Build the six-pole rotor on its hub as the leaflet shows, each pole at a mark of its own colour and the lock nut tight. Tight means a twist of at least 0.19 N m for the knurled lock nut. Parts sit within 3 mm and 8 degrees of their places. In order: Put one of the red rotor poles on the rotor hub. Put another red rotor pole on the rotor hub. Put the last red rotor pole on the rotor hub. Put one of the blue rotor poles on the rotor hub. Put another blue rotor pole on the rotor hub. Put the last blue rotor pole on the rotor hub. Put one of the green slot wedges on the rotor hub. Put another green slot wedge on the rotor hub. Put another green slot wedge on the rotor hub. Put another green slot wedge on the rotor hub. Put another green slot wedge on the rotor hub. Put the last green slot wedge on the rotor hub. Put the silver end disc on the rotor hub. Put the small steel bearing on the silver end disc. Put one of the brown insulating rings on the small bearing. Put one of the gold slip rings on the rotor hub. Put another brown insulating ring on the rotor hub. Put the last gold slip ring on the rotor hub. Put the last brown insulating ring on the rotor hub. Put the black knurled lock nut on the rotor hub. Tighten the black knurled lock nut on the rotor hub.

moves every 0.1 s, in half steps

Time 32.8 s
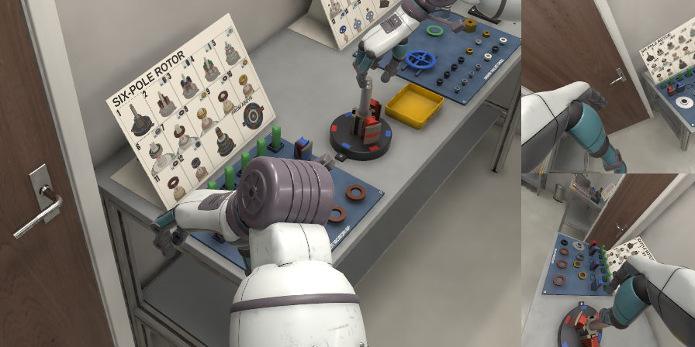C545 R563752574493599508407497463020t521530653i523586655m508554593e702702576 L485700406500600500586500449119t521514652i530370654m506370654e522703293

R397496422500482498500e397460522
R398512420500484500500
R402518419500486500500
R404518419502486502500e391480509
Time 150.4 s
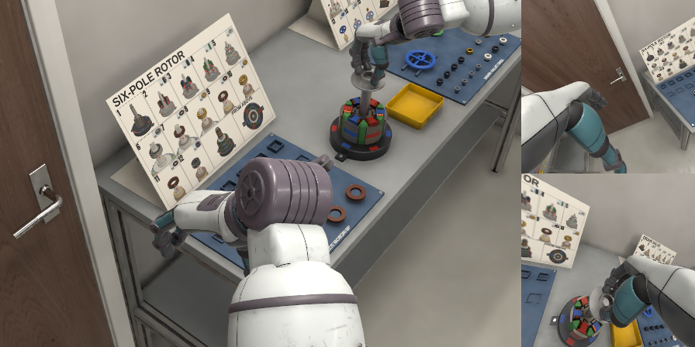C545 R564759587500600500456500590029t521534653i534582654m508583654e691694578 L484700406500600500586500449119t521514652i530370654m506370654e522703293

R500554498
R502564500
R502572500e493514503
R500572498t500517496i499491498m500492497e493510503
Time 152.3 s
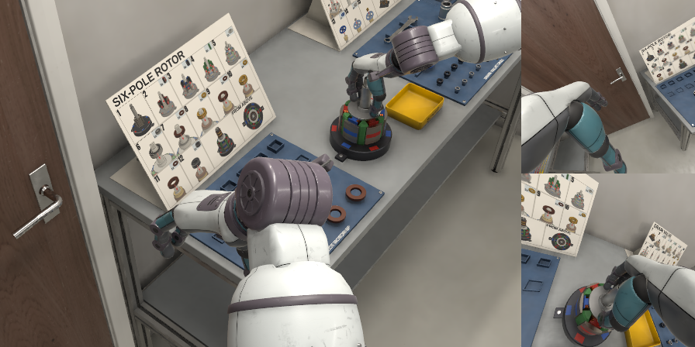C545 R564780587500600500456500590050t521523653i534593655m509593655e688699579 L484700406500600500586500449119t521514652i530370654m506370654e522703294

R500470498
R500436498
R500396500e513474494
R499382496500496500500e509470493
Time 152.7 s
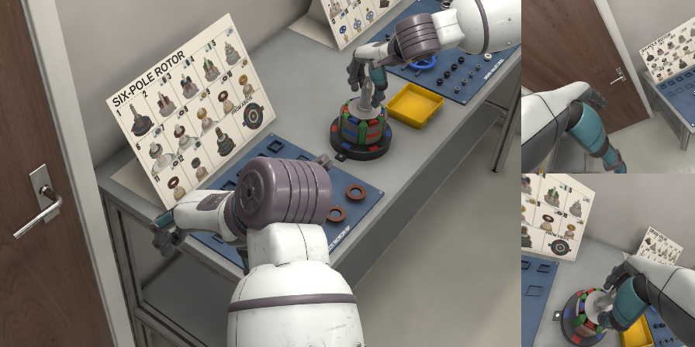C545 R564769587500600500456500590050t521523653i534593655m509593655e690698578 L484700406500600500586500449119t521514652i530370654m506370654e522703294

R480388476500476500500i500501500e505470495
R463420455498452498500t500499500m500501500e496480497
R452458444500434498500t500498500i500501500e494490499
R449492439500424500500e498496500
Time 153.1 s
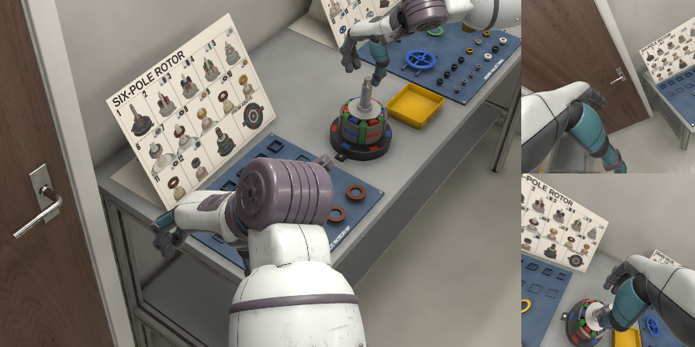C545 R558751580501600500433500575052t521522653i534594655m509594655e691693578 L484700406500600500586500449119t521514652i530370654m506370654e522702293

R442520424498420502500i500501500m500501500e481498503
R430528406498420502500
R422530394498420502500t501498500i500502500m500502500
R422540392498420502500t501499500i500501500e422490507
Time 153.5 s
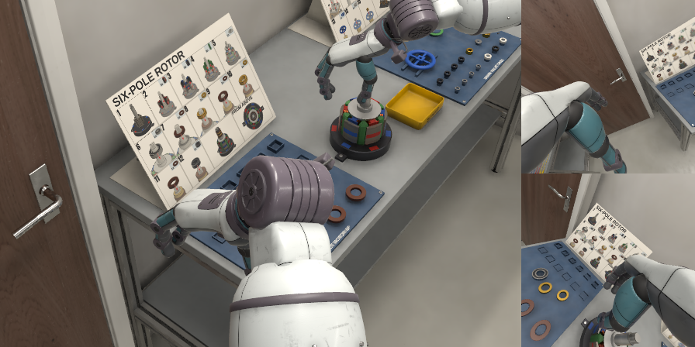C545 R546756562501600501404501529054t521521653i534595655m509595655e683692579 L484700406500600500586500449119t521514652i530370654m506370654e522703293

R421538400498420502500t500498500i500502500
R426538409498420502500i500501500
R432536418498418502500t500498500i500502500m500501500
R441536426498418502500i500501500
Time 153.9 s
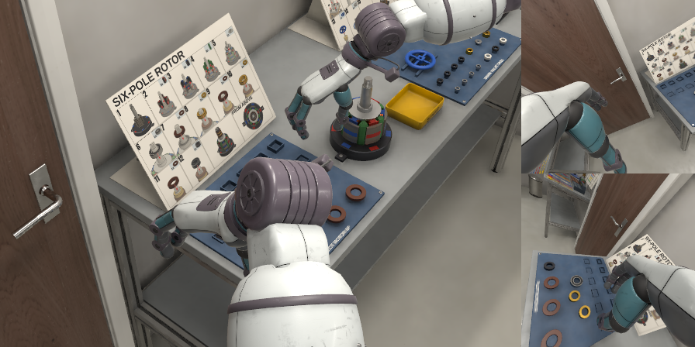C545 R532762543501600501403501474057t521519653i534597655m509597655e665691580 L484700406500600500586500449119t521514652i530370654m506370654e522703294

R448538435496420501500i500501500m500502500e403534498
R451542441496422501500t500499500i500501500e401542496
R447554441498426500500t500498500i500502500e392548488 Le502498498
R444572434498432500500i500501500e383558483
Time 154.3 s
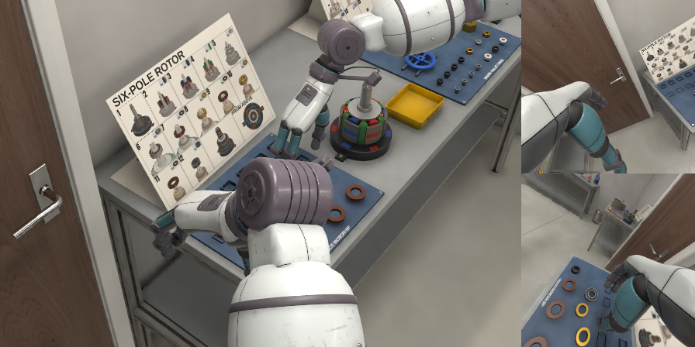C545 R522771531500600501430501428060t521518653i534598655m509598655e645699579 L484701406500600500586499449119t521513652i530370654m506370654e522704294

R444582434498434500500t500498500i500502500m500502499e383560475 Le505490495
R459612439498434498500i500501500e382576468
R470598459500440500500m500501500e406568468
R485582477500452500500e432552473
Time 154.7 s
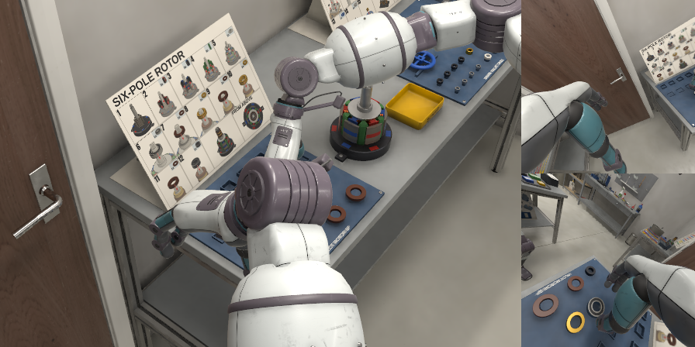C545 R513788519500600500469500405063t521516653i534600655m509600654e623711573 L484700406500600500586500449119t521514652i530370654m506370654e522702293

R497552491500472500500
R500520498
hold
hold
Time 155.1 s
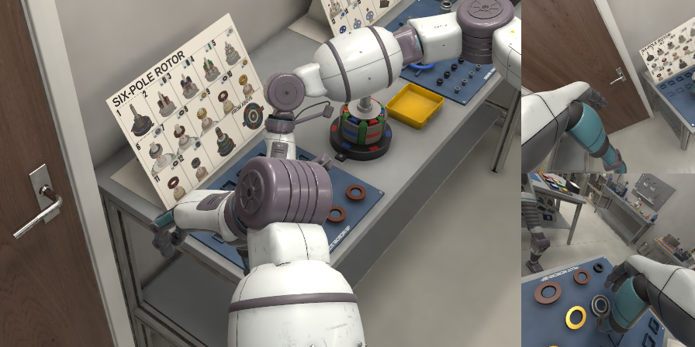C545 R512795518500600500481500402063t521516653i534600655m509600655e618716571 L484700406500600500586500449119t521514652i530370654m506370654e522702293

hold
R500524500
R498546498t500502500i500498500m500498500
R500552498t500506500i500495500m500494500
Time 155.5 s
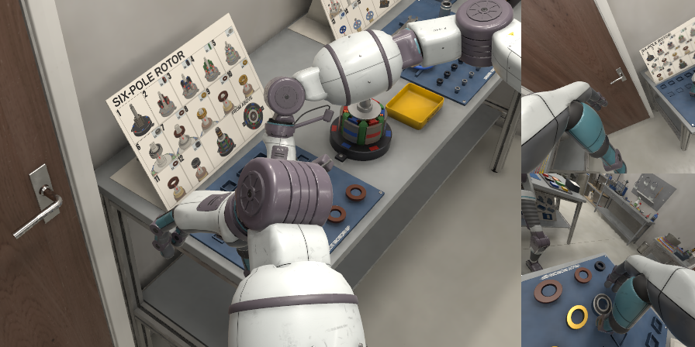C545 R512799518500600500481500402063t521516653i534599655m509600655e618718570 L484700406500600500586500449119t521514652i530370654m506370654e522702293

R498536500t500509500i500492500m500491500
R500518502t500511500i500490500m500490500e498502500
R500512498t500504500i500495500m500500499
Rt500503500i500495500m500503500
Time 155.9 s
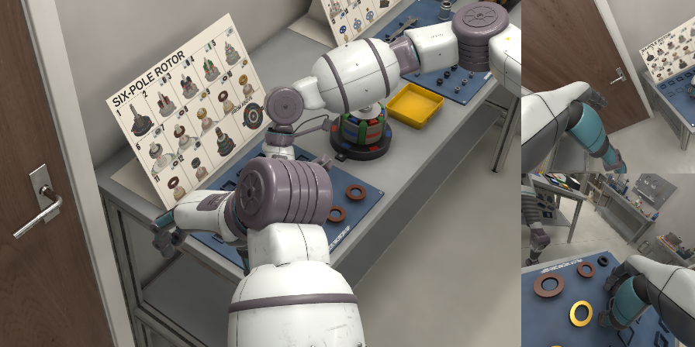C545 R512804518500600500480500402043t521526653i534589655m509590654e617720570 L484700406500600500586500449119t521514652i530370654m506370654e522703293

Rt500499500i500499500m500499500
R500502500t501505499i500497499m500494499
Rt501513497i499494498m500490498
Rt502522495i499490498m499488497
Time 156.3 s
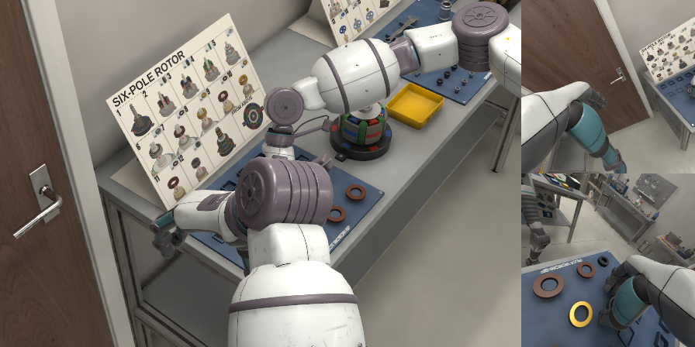C545 R512805518500600500481500402035t522531652i533585654m509587653e617720570 L484700406500600500586500449119t521514652i530370654m506370654e522703293

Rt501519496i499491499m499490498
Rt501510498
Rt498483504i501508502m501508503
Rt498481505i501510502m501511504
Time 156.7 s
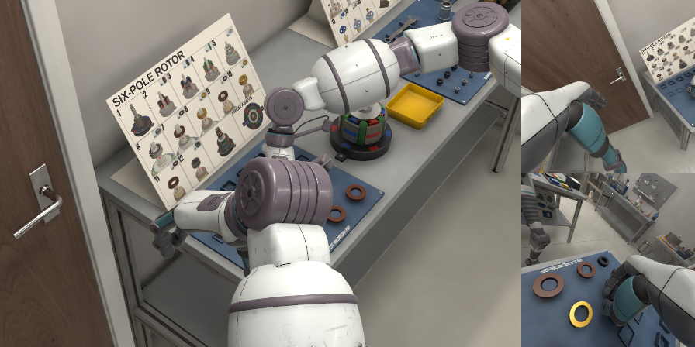C545 R512805518500600500481500402015t523544650i533579653m509580652e617720570 L484700406500600500586500449119t521514652i530370654m506370654e522703293

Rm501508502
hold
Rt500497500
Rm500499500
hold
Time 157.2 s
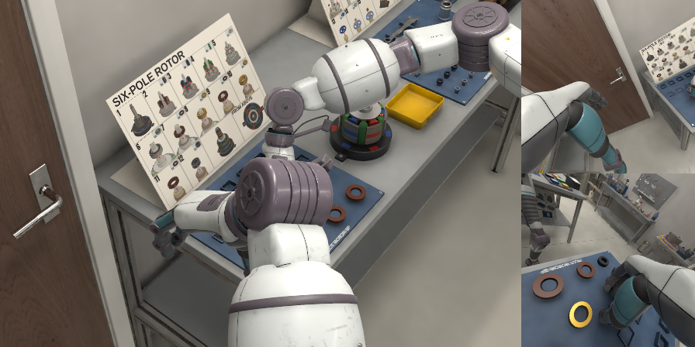C545 R512805518500600500481500402037t521530653i533586655m509587655e617720570 L484700406500600500586500449119t521514652i530370654m506370654e522703293

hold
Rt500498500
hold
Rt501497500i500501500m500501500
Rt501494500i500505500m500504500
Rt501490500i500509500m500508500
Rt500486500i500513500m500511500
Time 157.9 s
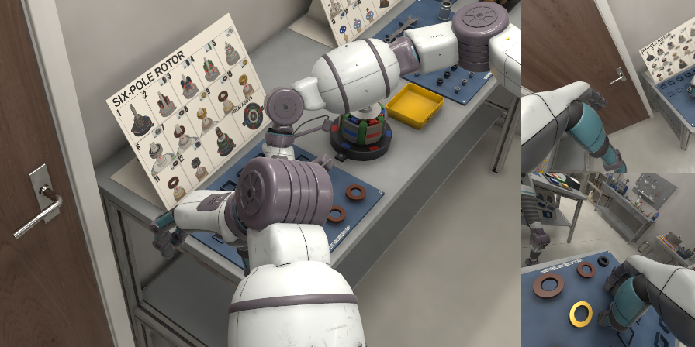C545 R512805518500600500481500402047t522523653i533591654m509590654e617720570 L484700406500600500586500449119t521514652i530370654m506370654e522703293

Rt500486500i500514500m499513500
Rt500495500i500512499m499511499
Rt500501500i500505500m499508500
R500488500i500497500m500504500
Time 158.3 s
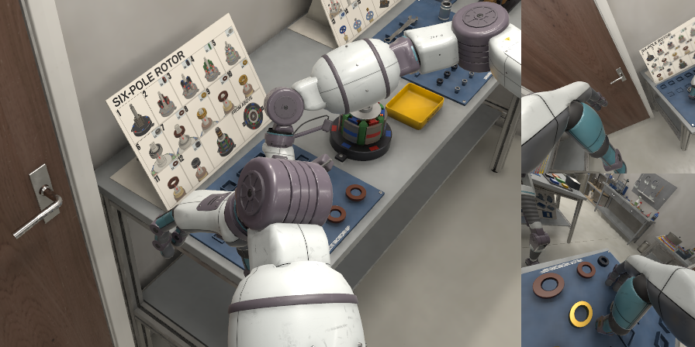C545 R512805518500600500480500402072t522513653i534606654m508604654e617720570 L484700406500600500586500449119t521514652i530370654m506370654e522703293

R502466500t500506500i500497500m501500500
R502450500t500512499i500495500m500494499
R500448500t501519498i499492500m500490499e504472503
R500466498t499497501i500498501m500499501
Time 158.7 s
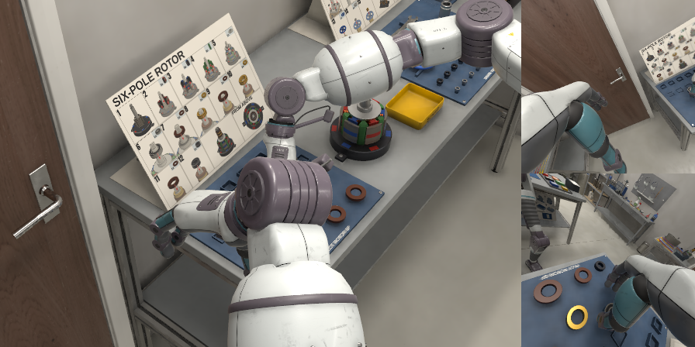C545 R512797518500600500481500402053t522526652i533599654m509600653e618717571 L484700406500600500586500449119t521514652i530370654m506370654e522703293

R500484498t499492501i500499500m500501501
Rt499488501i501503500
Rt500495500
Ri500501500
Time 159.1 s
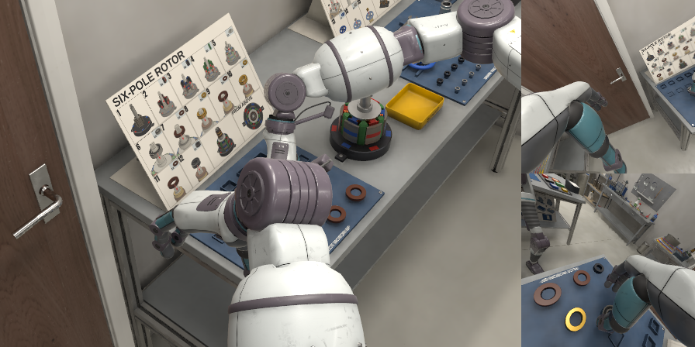C545 R512795518500600500481500402063t521517653i534600655m509601654e618716571 L484700406500600500586500449119t521514652i530370654m506370654e522702293

R500492500
R500468500
R500448502
R500464502
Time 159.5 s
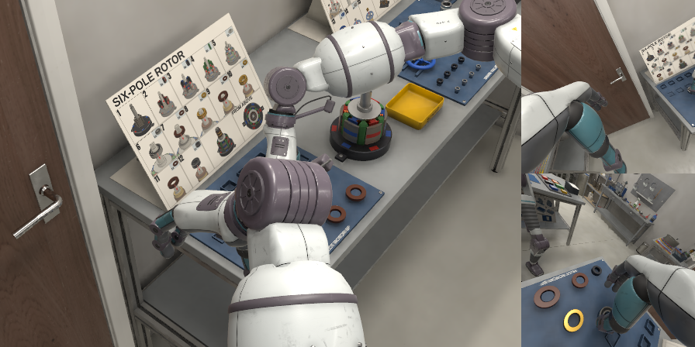C545 R512789518500600500480500402064t521516653i533600655m509601654e619713571 L484700406500600500586500449119t521514652i530370654m506370654e522702293

R500502500
R498538500e494510497
R498548502
R500536502
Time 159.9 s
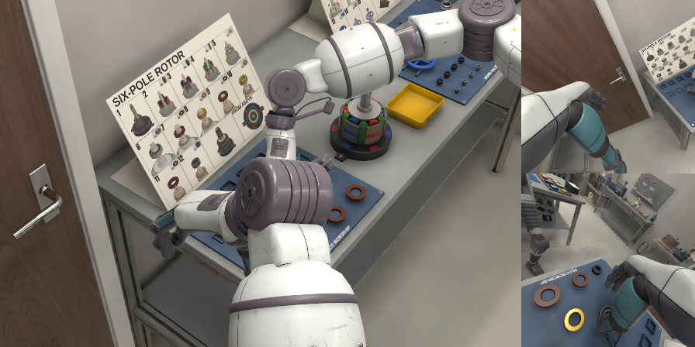C545 R512793518500600500481500402064t521516653i533600655m509601654e618715571 L484700406500600500586500449119t521514652i530370654m506370654e522702293

hold
hold
hold
R500496500
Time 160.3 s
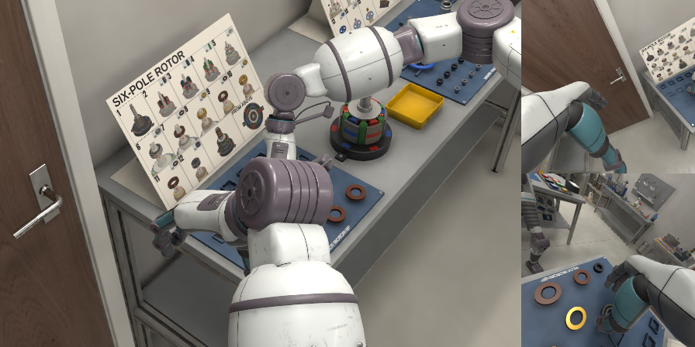C545 R512795518500600500481500402064t521516653i533600655m509601654e618716571 L484700406500600500586500449119t521514652i530370654m506370654e522702293

R498480502
R496458501500502500500
R489438502500506500500e504468503
R483442505500512500500e498466500
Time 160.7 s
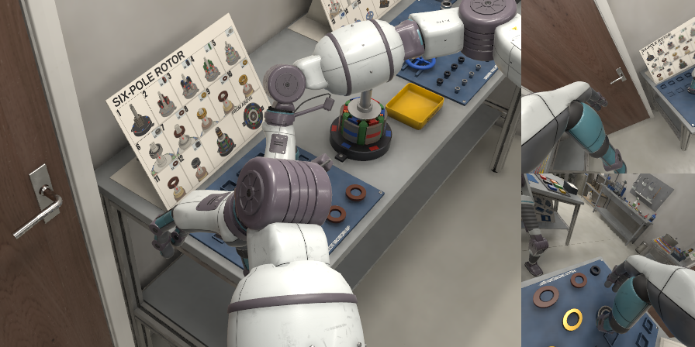C545 R511788518500600500479500402064t521516653i533600655m509601654e619713571 L484700406500600500586500449119t521514652i530370654m506370654e522703293

R472490510500516500500
R465546515500514500500
R469572513500512500500
R476554512e487522494
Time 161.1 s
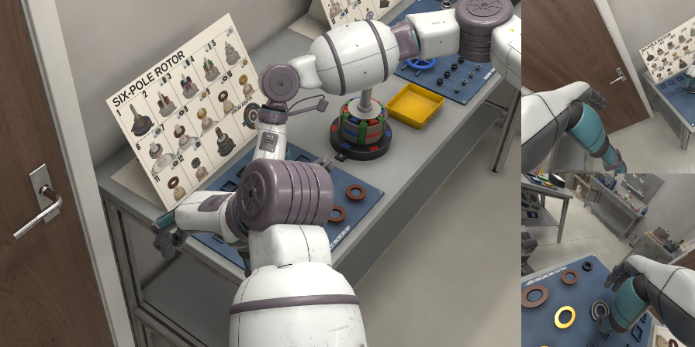C545 R506792521500600500470500405064t521516653i533600655m509601654e616715570 L484700406500600500586500449119t521514652i530370654m506370654e522702293

R489526506502504502500
hold
hold
R500500498500500500500
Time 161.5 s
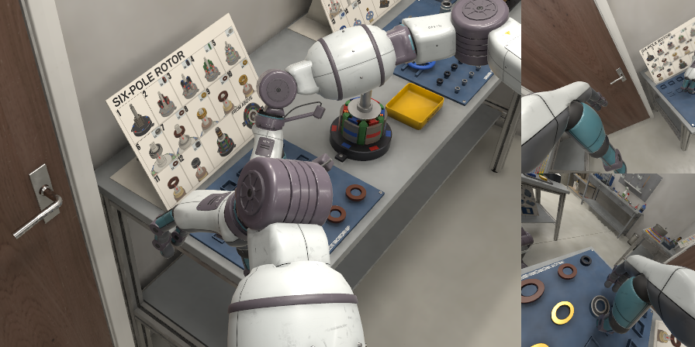C545 R504795521500600500468500405064t521516653i533600655m509601654e615715569 L484700406500600500586500449119t521514652i530370654m506370654e522703293

hold
R498514500
R498534502
R500546502t500504500i500497500m500497500
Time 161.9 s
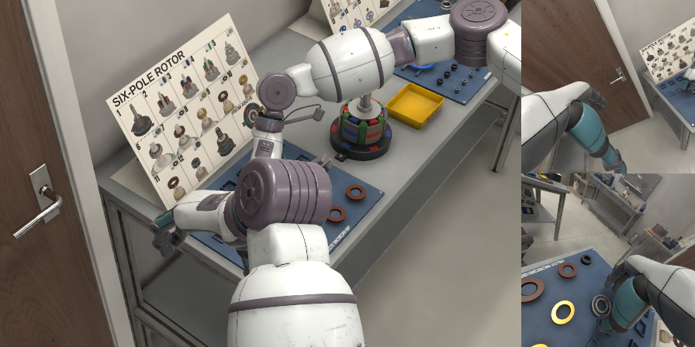C545 R504798521500600500468500405064t521516653i533600655m509601654e614717569 L484700406500600500586500449119t521514652i530370654m506370654e522703293

R500540502t500507500i500493500m500493500
R500526502t500510500i500490500m500490500
R500516500t500510500i500490500m500489500
Rt500504500i500498500m500498500
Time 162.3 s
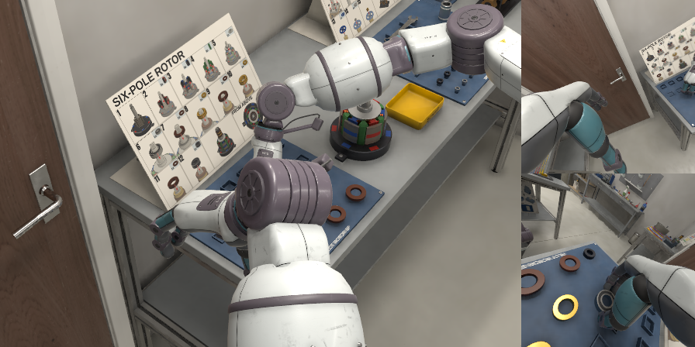C545 R504804522500600500468500405047t521524654i534591655m509591654e614721568 L484700406500600500586500449119t521514652i530370654m506370654e522703293

Rt501512498i499496499m500498499
Rt502521495i499492498m500494497
R500504500t502521495i499490498m500492497
Rt502523495i499486498m500489497
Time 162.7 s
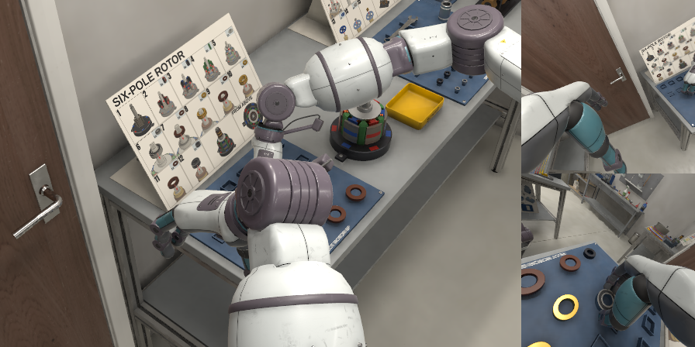C545 R504804522500600500468500405044t521527653i534592654m509591654e614721568 L484700406500600500586500449119t521514652i530370654m506370654e522703293

Rt502522495
hold
R500502500
R502496500e500490500
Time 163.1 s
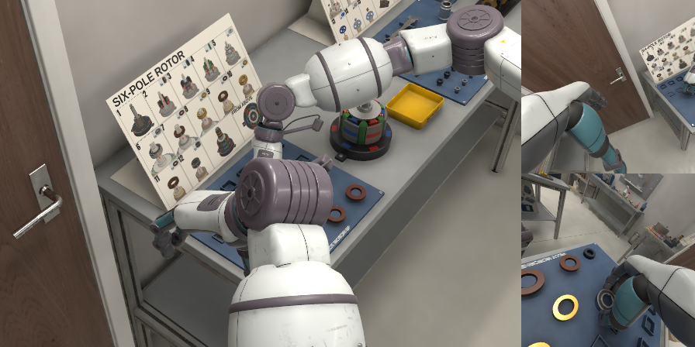C545 R504804522500600500468500405044t521527653i534591655m509590654e614721568 L484700406500600500586500449119t521514652i530370654m506370654e522703293

R502484500e504484503
R502454500500500500500e505472505
R502424500e507462505
R503390505e515446509
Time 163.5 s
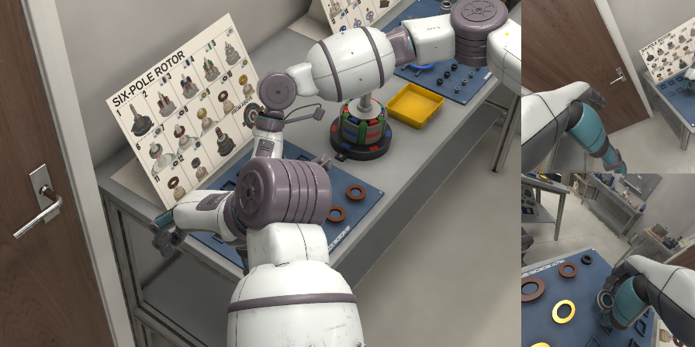C545 R504794522500600500468500405044t521527653i534591655m509590654e615716569 L484700406500600500586500449119t521514652i530370654m506370654e522703293

R511376508e521438509
R521374518e530442513
R527372531e538442514
R541386547e550456518
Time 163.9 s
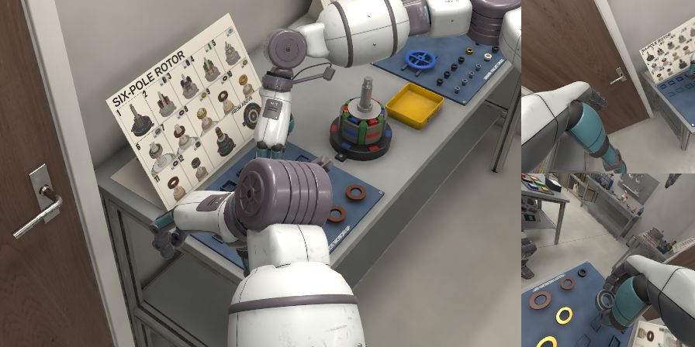C545 R509769526499600500468500405044t521527653i534591655m509590654e621705572 L484701406500600500586500449119t521514652i530370654m506370654e522703293

R551400557e560462520
R565424571e569474521 Le498496500
R578448582e584480522
R584464593e588488520
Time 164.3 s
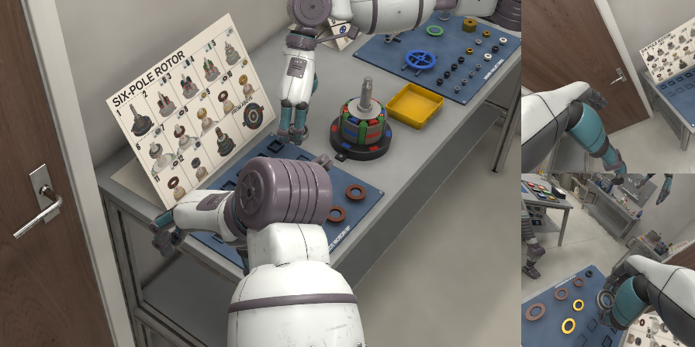C545 R522755541499600500468500405044t521527653i534591655m509590654e635699576 L484700406500600500586500449119t521514652i530370654m506370654e522702293

R586476595e586496518 Le498502500
R588484595e585502516
R588486595e579504513
R587484597e580504509
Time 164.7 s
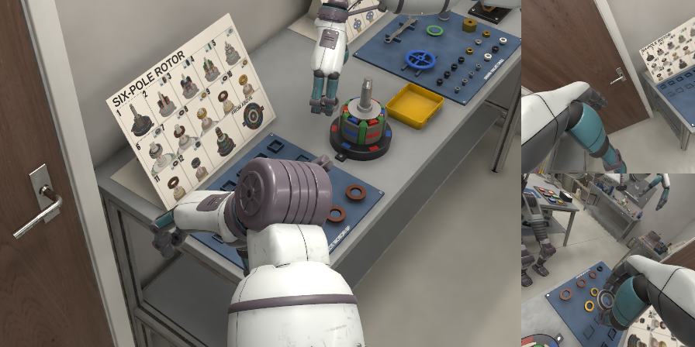C545 R539751560499600500468500405044t521527653i534591655m509590654e652699580 L484700406500600500586500449119t521514652i530370654m506370654e522703293

R589486600e574504506
R591488600e572508504
R587490597e562508502
R575496585e551504500
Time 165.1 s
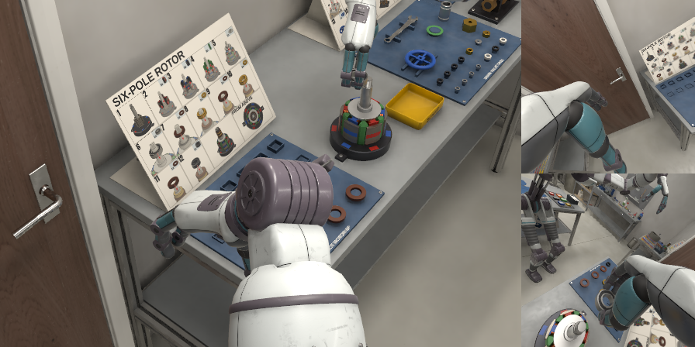C545 R556749579499600500468499405044t521527653i534591655m509590654e667700581 L484700406500600500586500449119t521514652i530370654m506370654e522703293

R561508571
R541526545
R524536526
R506526511t504523495i498487497
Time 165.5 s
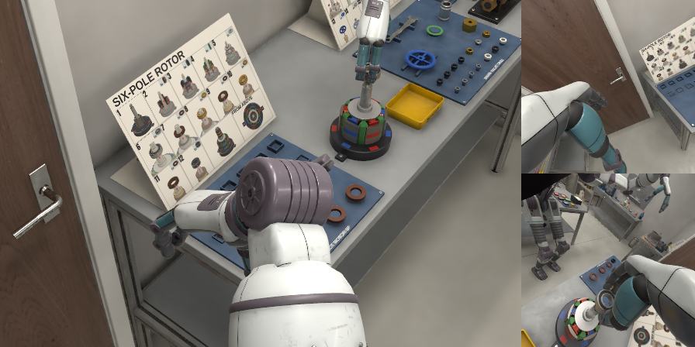C545 R564754588500600500468500405044t521527653i534591655m509590654e673702581 L484700406500600500586500449119t521514652i530370654m506370654e522702293

R501510504
hold
hold
hold
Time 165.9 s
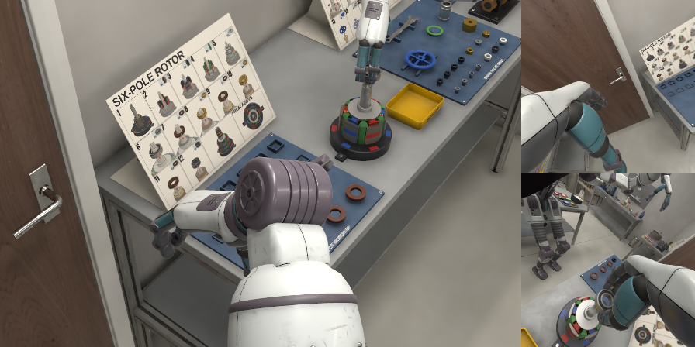C545 R564754588500600500468500405044t522526653i534591655m509590654e673703581 L484700406500600500586500449119t521514652i530370654m506370654e522702293

R498512502498500498500
R498524502499500496500
R498534502499500496500
R500536500
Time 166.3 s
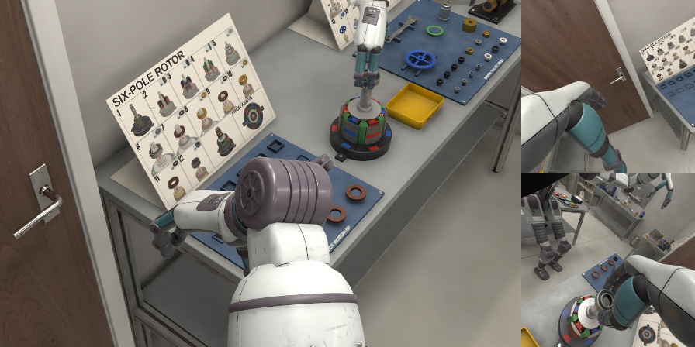C545 R564759588502600499468500405044t522526653i534591655m509590654e672704581 L484700406500600500586500449119t521514652i530370654m506370654e522702293

R502542498e502508500
R502548498e502508500
R500554500e500510500
R500562500t502517496i499490498m500493498
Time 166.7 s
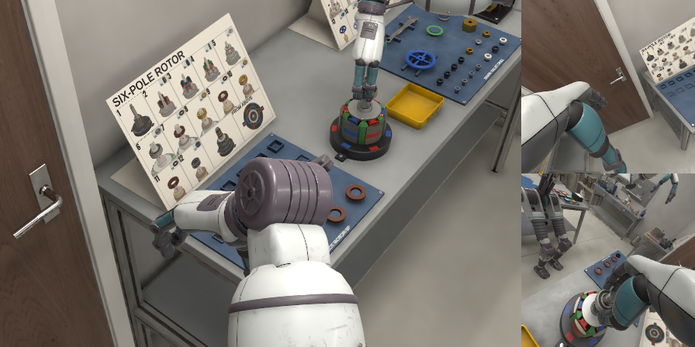C545 R564769588502600499468500405044t522526653i534591655m509590654e671706581 L484700406500600500586500449119t521514652i530370654m506370654e522703293

R500552500t500506499i500497499m500498499
R502536498t500499500i500501500m500501500
R502518500
R500510498i500501500
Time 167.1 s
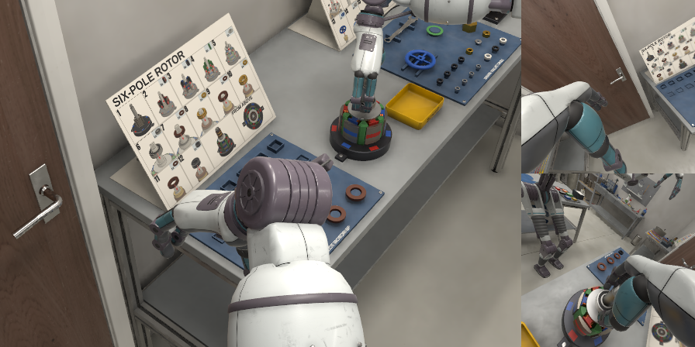C545 R564776588502600499468500405047t522524653i534592655m509592654e671709581 L484700406500600500586500449119t521514652i530370654m506370654e522703293

Rt500499500m500501500
R500500500t500497500i500503500m500503500
Rt500493500i500506500m500507500
Rt500492500i500507500m500508500
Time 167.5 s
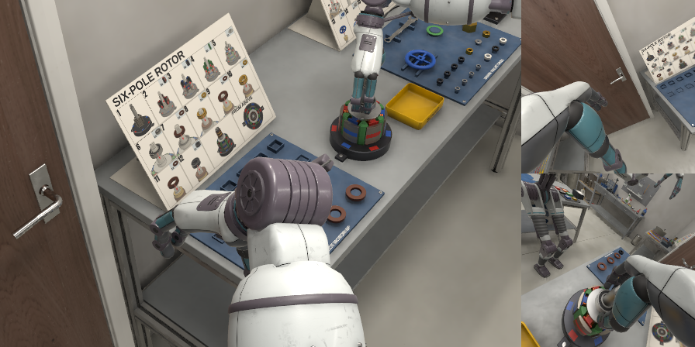C545 R564777588502600499468500405057t522519653i534597655m509597654e671709581 L484700406500600500586500449119t521514652i530370654m506370654e522703293

Rm500505500
Rt500498500
R500484500
R500458498
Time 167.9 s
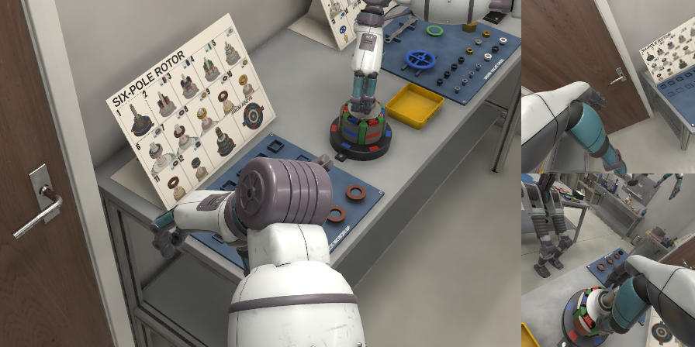C545 R564775588502600499468500405064t521516653i534600655m509600654e671709581 L484700406500600500586500449119t521514652i530370654m506370654e522703293

R498420498e504472499
R499388494e502462498
R494390473500502500500e509466497
R489426431500506500500e514480498
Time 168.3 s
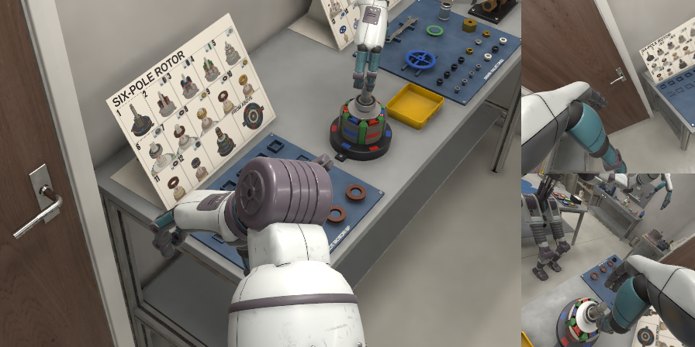C545 R563755584501600500467500406064t521516653i534600655m509600654e672703581 L484700406500600500586500449119t521514652i530370654m506370654e522703293

R484482398500508500500e516492499
R482522386500506500500e518506499
R482552386500506502500t500501500i500499500m500499500e512512500
R484572386498506502500e506520501
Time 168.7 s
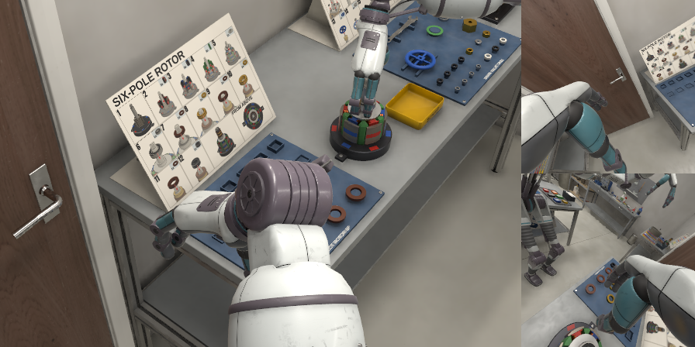C545 R560760562502600501462501407063t521516653i534600655m509600654e675703581 L484701406500600500586500449119t521514652i530370654m506370654e522703293

R484580390498508502500e504516501
R487592396498508502500
R487602407499506504500t500502500i500499500
R489618421500506502500t500501500m500499500
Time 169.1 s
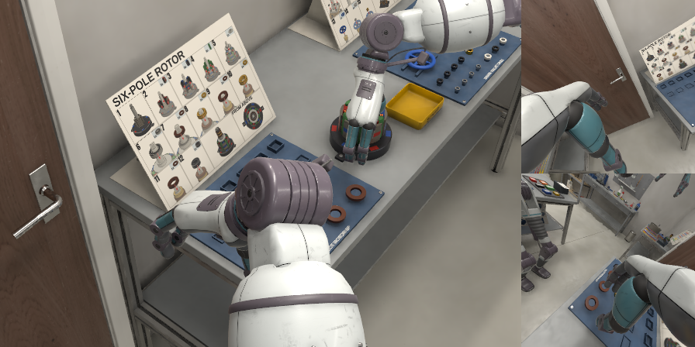C545 R557778542501600501458501409061t522518653i534599655m509599654e674707581 L484700406500600500586500449119t521514652i530370654m506370654e522702293

R491616444e479532503
R495600469497504504500e484524501
R500570488e498522500
R501532496
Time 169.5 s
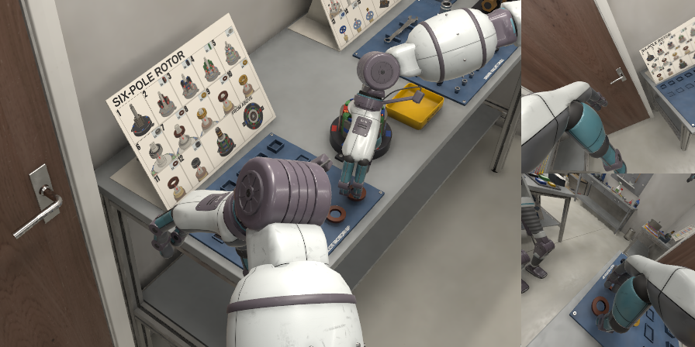C545 R556795537500600500456500410061t522518653i534598655m509598654e671712581 L484700406500600500586500449119t521514652i530370654m506370654e522703293

hold
hold
hold
R498524502
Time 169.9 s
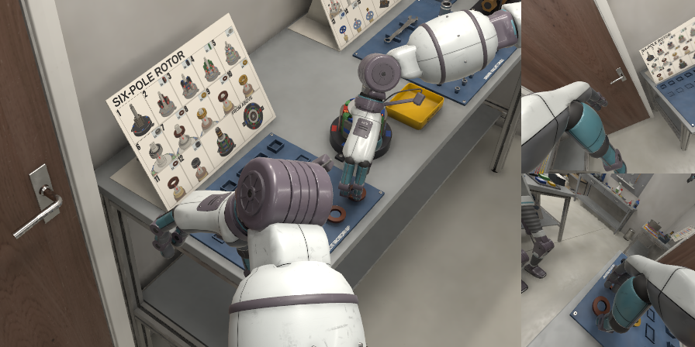C545 R556795536500600500456500410061t522518653i534598655m509598654e671713581 L484700406500600500586500449119t521514652i530370654m506370654e522702293

R495544503t500501500i500498500m500499500
R498548502t500505500i500495500m500495500
R498530502t500508500i500492500m500492500
R500516500502502500500t500511500i500490500m500490500
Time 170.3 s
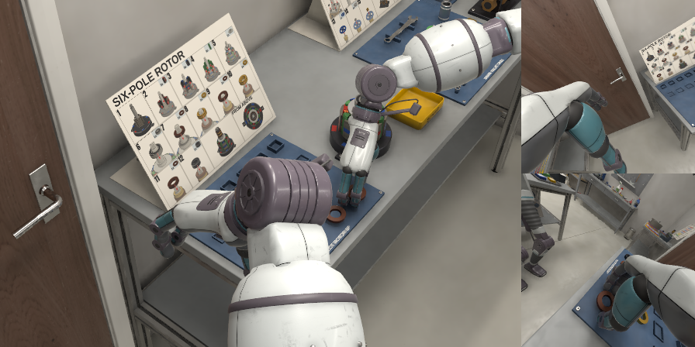C545 R556804537500600500456500410048t522524653i534592655m509592654e669716581 L484700406500600500586500449119t521514652i530370654m506370654e522702293

R500508500t500501500i500499500m500500501
Rt500505499i499497499m500498499
Rt501511498i499495499m500496499
Rt501516497i499491499m500492498
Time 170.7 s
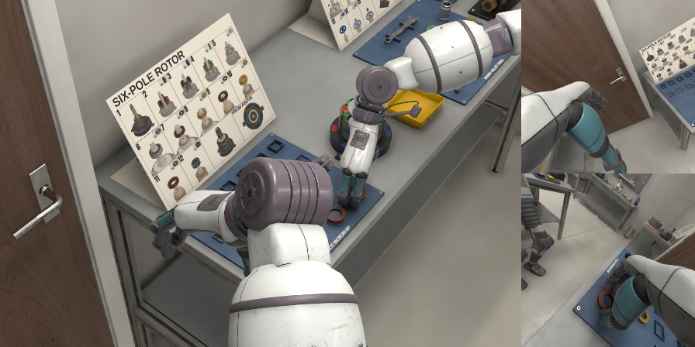C545 R556804537500600500455500411041t522528653i533589654m509589654e669717581 L484700406500600500586500449119t521514652i530370654m506370654e522702293

hold
Rt501515497i499491498m500493498
Ri499491498m500493498
hold
